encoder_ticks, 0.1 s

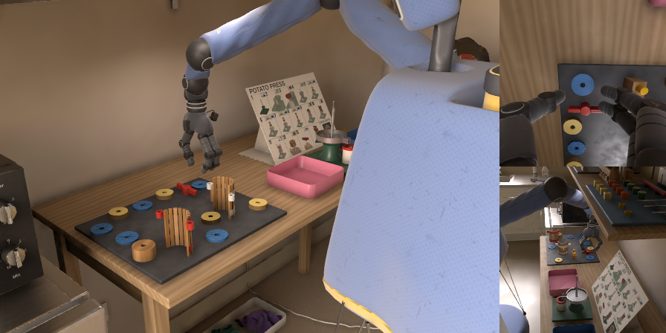R joints 121 10 -124 95 -59 28 -11, 786 37 90, 0 0 -100, -100 -7 0, 59, tips 0 -42 174, 15 40 171, -15 39 172. Torso joints 559. Base. Camera -376 844 645, 70 -61 -37, -66 -75 0
3427,2163,632,3131,1374,2363,1927,59,0,-42,174,15,40,171,-15,39,172,559,0,0,2048

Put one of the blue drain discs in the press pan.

3423,2162,632,3132,1376,2359,1928,58,0,-41,167,15,39,168,-15,40,168,559,0,0,2048
